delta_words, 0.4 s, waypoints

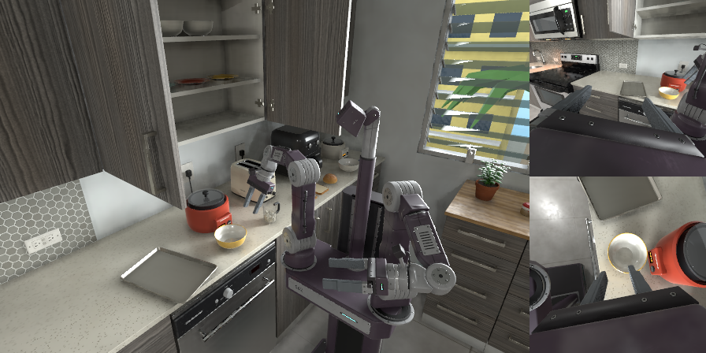R -77 696 1200, -39 91 -12, -76 -24 61, 46. L 165 594 665, -94 16 29, 32 22 92, 110. Camera 1802, -1 41 91, 100 2 0

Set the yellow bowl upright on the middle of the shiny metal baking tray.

R left 5 down 41 away 3 tipaway 15 ccw 24 tipright 1 L right 0
